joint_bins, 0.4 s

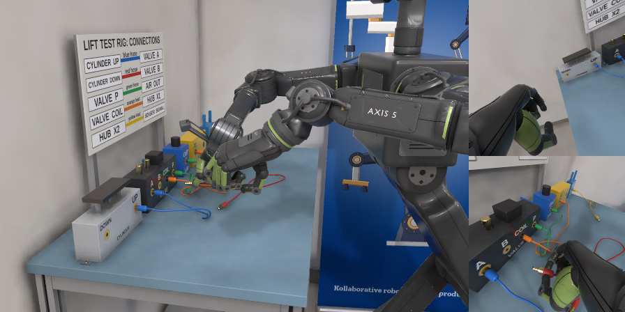R joints 85 8 -105 80 -120 103 -5, 549 -75 54, 41 5 -91, -4 -100 -7, 2, tips 18 34 106, 19 57 107, 6 45 63, -10 43 56, -22 42 51. L joints 64 93 -59 125 76 -51 42, 436 345 201, 13 -21 -97, -99 0 -14, 12, tips 17 -28 106, 17 -66 108, 7 -44 74, -10 -40 66, -21 -39 60. Torso joints 448. Base. Camera 427 1065 487, 1 -96 -29, -100 -1 0

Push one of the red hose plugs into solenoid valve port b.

119 103 131 48 134 118 114 0 129 133 125 129 124 125 128 128 128 128 128 128 128 128 128 128 128 128 128 128 128 128 31 128 128 128 128 128 128 128 128 128 128 128 128 128 128 128 128 128 128 128
